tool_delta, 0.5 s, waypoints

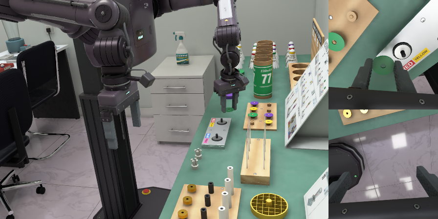R -139 384 799, 0 100 0, -40 0 -91, 110. L 192 550 1272, -4 99 11, -94 0 -34, 35. Camera 618, -4 38 92, 99 11 0

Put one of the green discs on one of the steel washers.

R500499500 L510538519500500500490
